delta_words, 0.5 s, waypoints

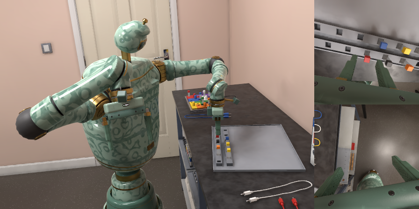R -113 402 849, 11 95 -29, -93 -1 -37, 110. L 222 618 1345, 0 100 0, -14 0 -99, 42. Base. Camera 702, -3 33 94, 100 9 0

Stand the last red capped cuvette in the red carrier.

R right 0 L down 28 near 1 B500500500
